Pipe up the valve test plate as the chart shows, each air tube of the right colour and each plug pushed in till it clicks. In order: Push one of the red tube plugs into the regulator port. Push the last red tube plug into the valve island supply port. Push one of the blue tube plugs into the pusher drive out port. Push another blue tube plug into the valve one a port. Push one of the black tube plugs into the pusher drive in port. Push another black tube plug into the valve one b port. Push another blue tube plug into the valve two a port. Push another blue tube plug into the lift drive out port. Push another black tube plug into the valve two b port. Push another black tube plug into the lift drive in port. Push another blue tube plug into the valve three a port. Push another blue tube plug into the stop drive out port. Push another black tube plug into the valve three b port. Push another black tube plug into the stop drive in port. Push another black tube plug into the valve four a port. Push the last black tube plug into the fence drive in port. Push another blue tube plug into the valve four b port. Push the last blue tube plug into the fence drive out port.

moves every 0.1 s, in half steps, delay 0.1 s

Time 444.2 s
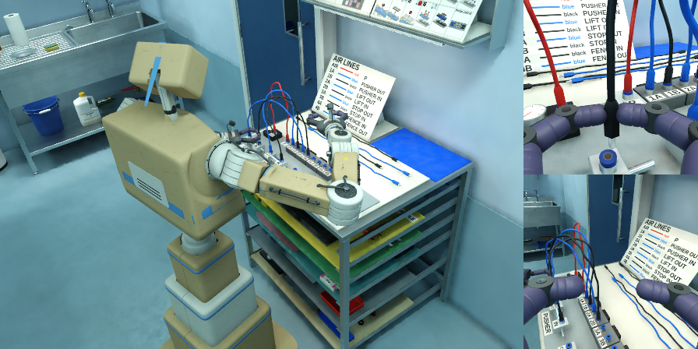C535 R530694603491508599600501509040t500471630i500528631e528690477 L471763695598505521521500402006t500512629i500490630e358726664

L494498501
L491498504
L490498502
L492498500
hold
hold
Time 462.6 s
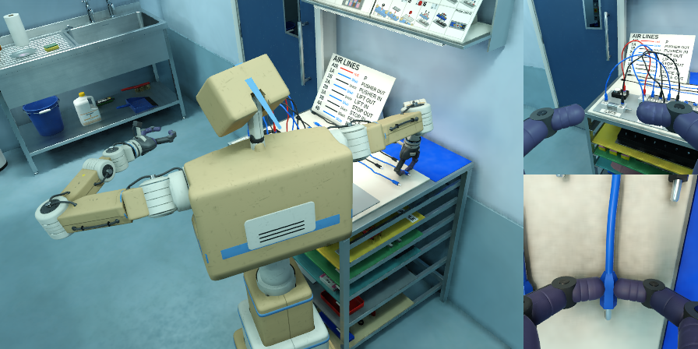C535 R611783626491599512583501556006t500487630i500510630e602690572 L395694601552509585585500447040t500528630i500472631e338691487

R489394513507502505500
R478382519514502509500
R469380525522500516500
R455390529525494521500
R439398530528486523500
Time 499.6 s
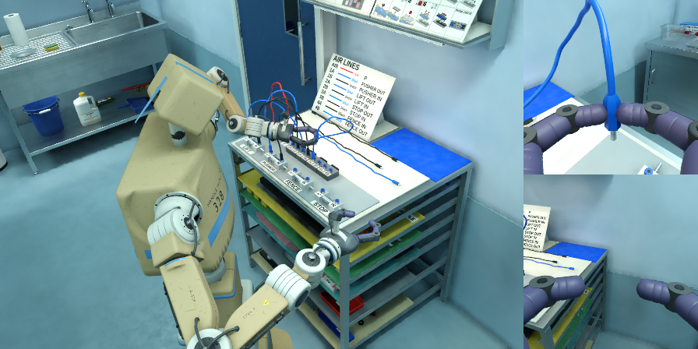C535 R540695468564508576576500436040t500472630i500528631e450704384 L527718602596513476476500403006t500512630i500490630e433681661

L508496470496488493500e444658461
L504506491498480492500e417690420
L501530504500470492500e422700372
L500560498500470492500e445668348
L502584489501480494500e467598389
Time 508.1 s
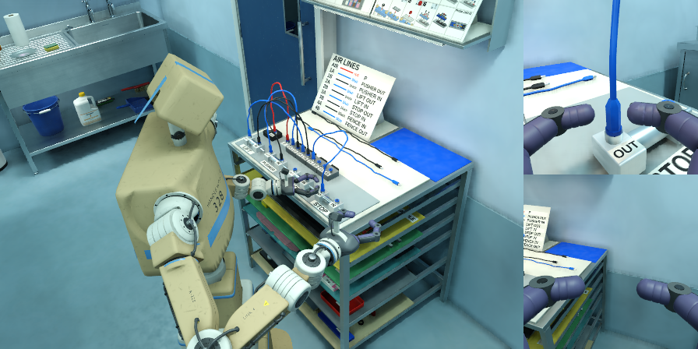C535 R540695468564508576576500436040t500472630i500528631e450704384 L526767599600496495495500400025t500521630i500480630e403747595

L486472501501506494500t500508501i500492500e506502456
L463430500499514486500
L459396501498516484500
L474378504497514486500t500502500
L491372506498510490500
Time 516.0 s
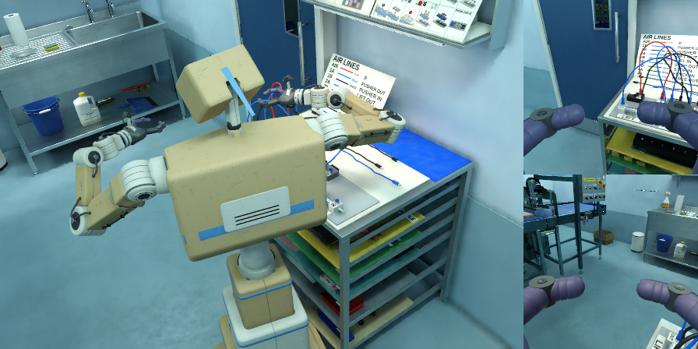C535 R474695647408508537537500593040t500472630i500528631e582704588 L382694620553508585585500447040t500529631i500472631e339723518

B500498509
hold
hold
hold
hold
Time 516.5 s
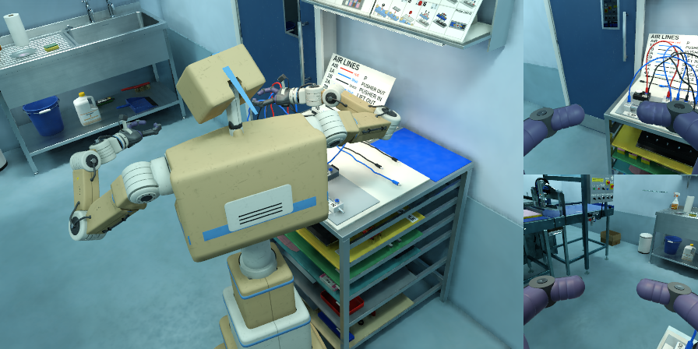C535 R470695648406508534534500594040t500472630i500528631e580704593 L379694617549508587587500450040t500529631i500472631e340723514

hold
hold
R518498496495500489500
R540500495493500477500
R576504493492496473500e536446480
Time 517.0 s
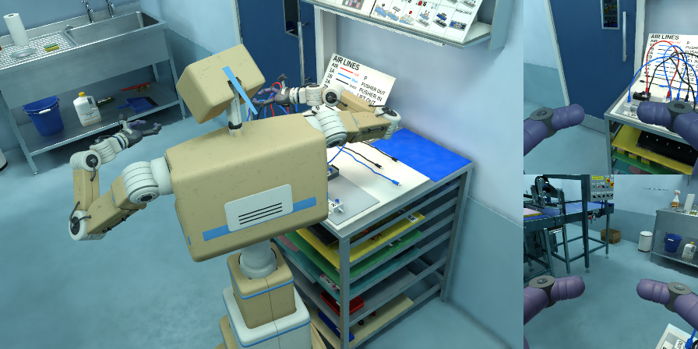C535 R471695648407511534534501594040t500472630i500528631e581702593 L379694618550508586587500450040t500529631i500472631e340723515

R609508492490490474500e550434458
R621514493490486476500
R623520493493484479500
R619524492496484482500
R617524492496484482500
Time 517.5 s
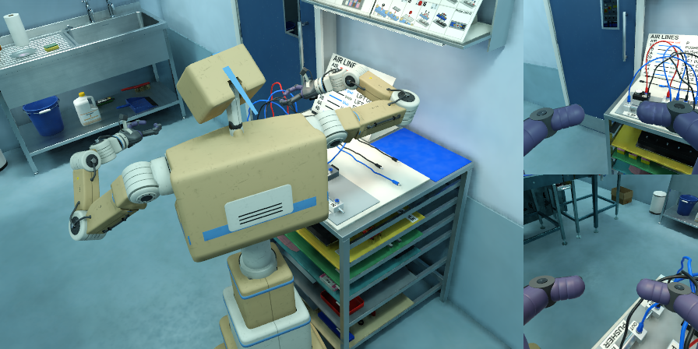C535 R499699647409534524526501597040t500472630i500528631e593683582 L379694618550508586587500450040t500529631i500472631e340723515

R617526490496486482500
R614530489496490482500
R614536489498494482500
R612542489498498482500
R608550488496504482500
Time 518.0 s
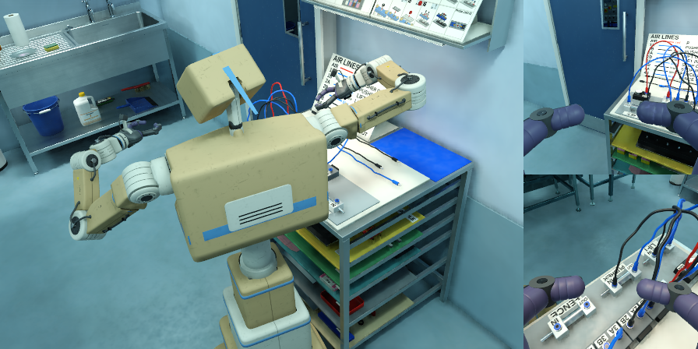C535 R530708646414549514516501599040t500472630i500528631e596667575 L379694618550508586587500450040t500529631i500472631e340723515

R602554487496510480500
R600556490496516480500
R601560492495522477500
R592560490492528475500
R585560487490536472500
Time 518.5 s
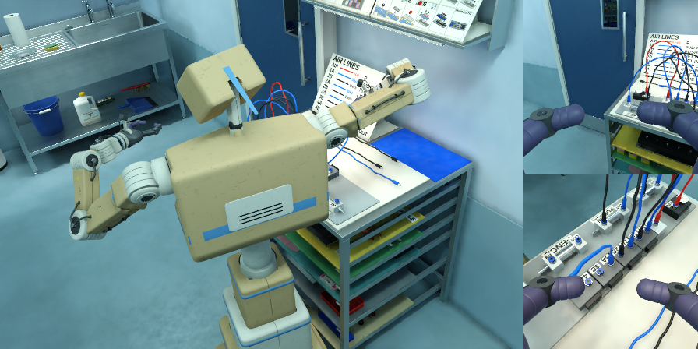C535 R558723645425563521528501596040t500472630i500528631e596662572 L379694618550508586587500450040t500529631i500472631e340723515

R573558488488542472500
R561554490486542472500
R557556491483542471500
R554558492479540472500
R547566498475536471500
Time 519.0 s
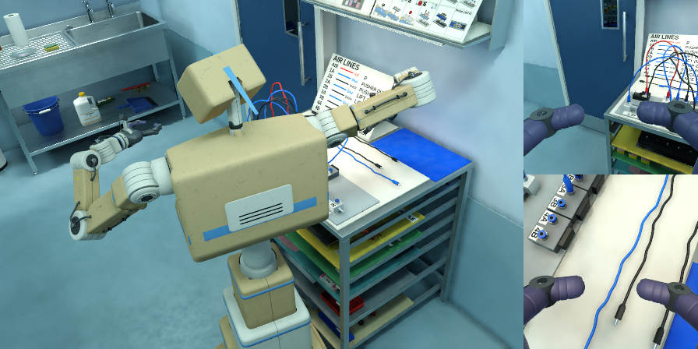C535 R579740643453582534560501580040t500472630i500528631e598662566 L379694618550508586587500450040t500529631i500472631e340723515

R539570501471530470500
R525558503473520473500
R513542501479512478500
R506536492480510482500
R501542487478508482500e474582551
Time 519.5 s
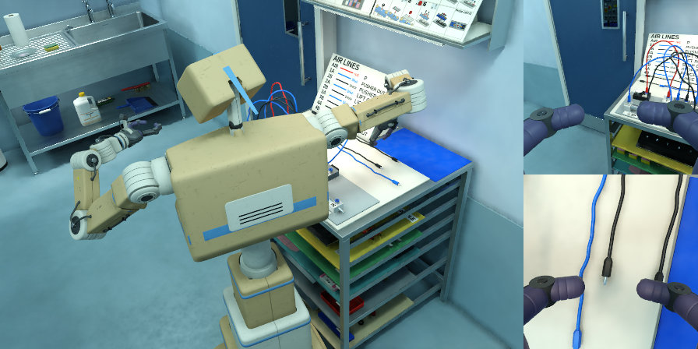C535 R589757644481596522578501563040t500472630i500528631e596674577 L379694618549508587587500450040t500529631i500472631e340723515

R494558491476504483500e461562562
R490566500478500482500e452550570
R490556502482498485500e456534553
R494538499487498489500
R495518497
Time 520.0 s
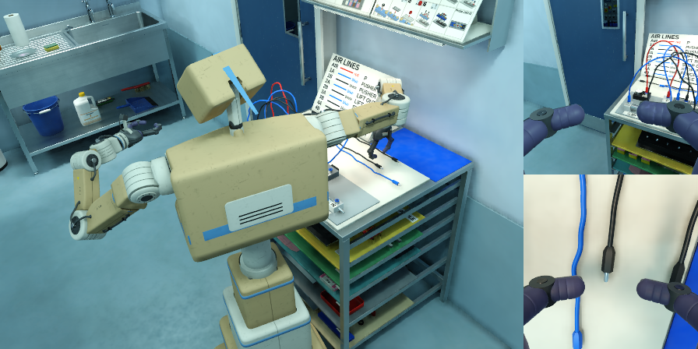C535 R589773643496600503580502560040t500472630i500528631e587690591 L379694618549508587587500450040t500529631i500472631e340723515

hold
hold
hold
hold
hold
R497496497
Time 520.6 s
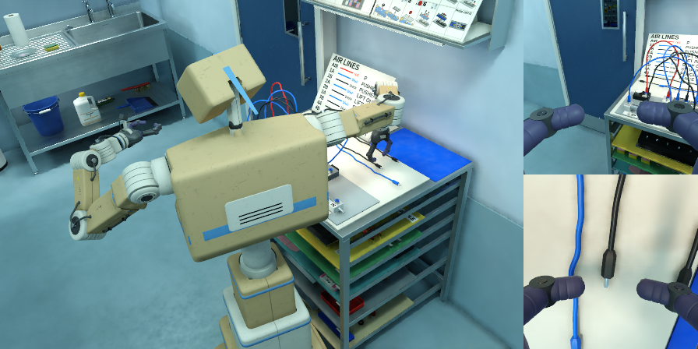C535 R589775643498600500580501560040t500472630i500528631e584691593 L379694618549508587587500450040t500529631i500472631e340723515

R495496497
hold
hold
R499500496500502500500t500502500i500499500
R498514498500508498500t500508500i500495500
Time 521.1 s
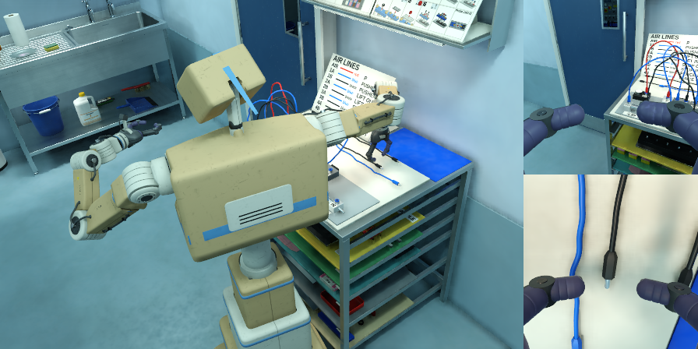C535 R589775643498600500580501560040t500472630i500528631e584691593 L379694618549508586587500450040t500529631i500472631e340723515

R496530499502514498500t500507500
R496532499t500504500i500495500
R497526497500504500500t500501500i500495500
R499520496500502500500t500501500i500495500
R499518496t500502500
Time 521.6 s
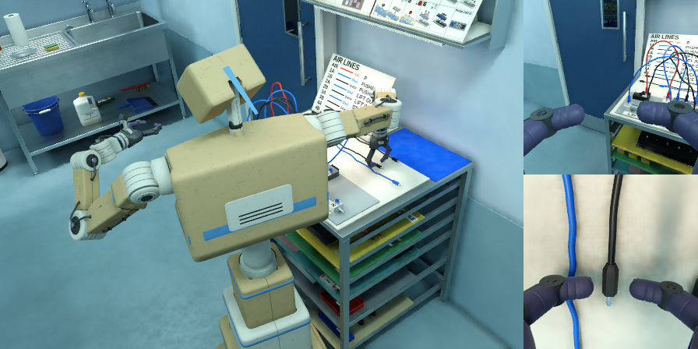C535 R588782643499600500584501554028t500478630i500522631e583695594 L379694618550508586587500450040t500529631i500472631e340723515

R499512496t500499499i500499499
R500506498t500502498i500495498
R500500498t500502500i500499500
Rt500502500i500496499
Rt500504501i500497501
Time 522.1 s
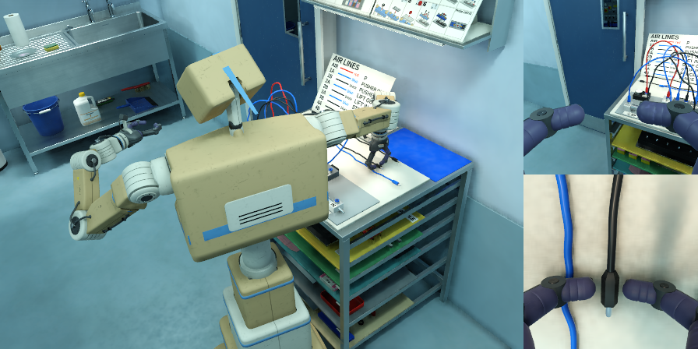C535 R588786643499600500584501554020t500480629i500517630e582696595 L379694618549508587587500450040t500529631i500472631e340723515

Rt500504501i500496501
Rt500504500i500496501
Rt500504500i500495500
R500500498t500504500i500495500
Rt500504500i500495500
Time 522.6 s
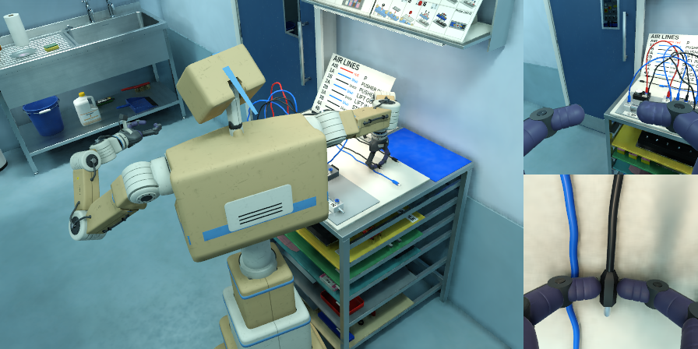C535 R588786643499600500584501554011t500485630i500512631e582696595 L379694618549508587587500450040t500529631i500472631e340723515

Rt500503498i500494497
Rt500504498
Ri500493497
Ri500494497
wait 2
R499490496
R499478496502500500500
R497458497507496505500
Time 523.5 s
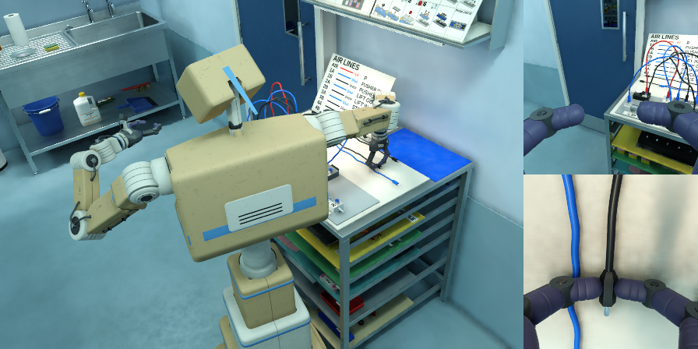C535 R588785643499600500584501554007t500486630i500510630e582696595 L379694618550508586587500450040t500529631i500472631e340723515

R491436498514494509500t500504498i500493497
R484406502522490516500i500493496
R474388504527486521500t500505497i500492496
R466382504530482526500t500506497i500491495
R462388502531476530500
